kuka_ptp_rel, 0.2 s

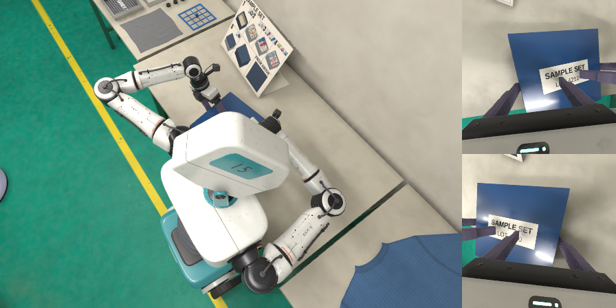R joints 86 -9 -77 93 -98 84 -95, 320 207 162, 2 36 -93, 28 -90 -34, 106. L joints 74 120 -66 132 117 -76 27, 266 389 166, 20 -30 -93, 22 -92 34, 105. Torso joints 323. Base. Camera -50 -234 1214, 23 37 -90, 86 -51 1

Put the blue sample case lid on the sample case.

R: PTP_REL {A1 -0.06, A2 -0.42, A3 -0.21, A4 -0.14, A5 -0.20, A6 -0.15, A7 0.28}
R: GRIP(99.6)
L: PTP_REL {A1 0.03, A2 0.32, A3 -0.18, A4 -0.18, A5 0.13, A6 -0.09, A7 -0.52}
L: GRIP(99.6)
